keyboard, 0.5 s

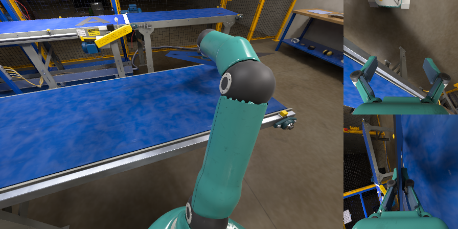R 186 300 709, 27 53 80, -3 84 -55, 2. L -397 353 -40, 0 100 0, -47 0 -88, 96. Head -62 45. Camera 509, 0 71 71, 100 0 0

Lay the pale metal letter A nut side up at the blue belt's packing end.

R> a11 f66 s27 i6 q2 l9 x2
